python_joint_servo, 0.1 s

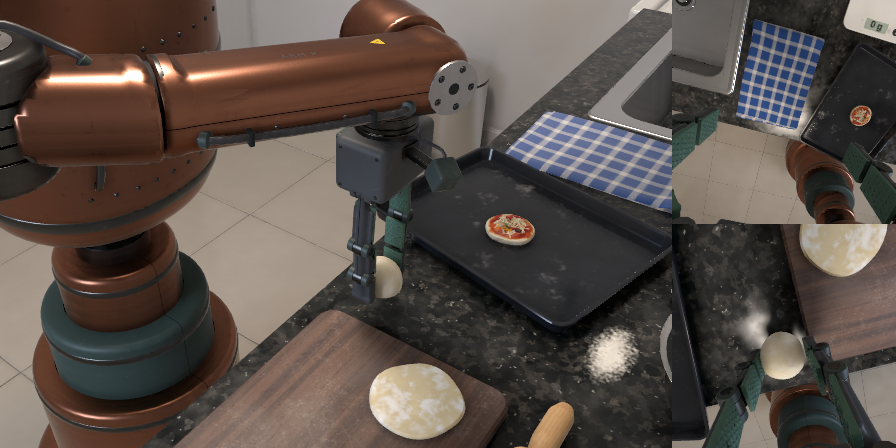R joints 89 39 -77 84 -88 86 -117, 559 -28 68, -1 0 -100, 0 -100 0, 48. L joints 118 11 101 78 72 103 112, 631 453 320, 0 0 -100, 0 -100 0, 138. Torso joints 372. Camera 895 -557 585, -49 65 -59, 80 60 -1
right.servo_j([1.550, 0.679, -1.339, 1.460, -1.537, 1.499, -2.049])
right.gripper.move(0.048)
left.servo_j([2.058, 0.194, 1.769, 1.368, 1.248, 1.793, 1.963])
left.gripper.move(0.138)
torso.move(0.372)

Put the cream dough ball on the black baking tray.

right.servo_j([1.587, 0.539, -1.341, 1.373, -1.541, 1.501, -1.991])
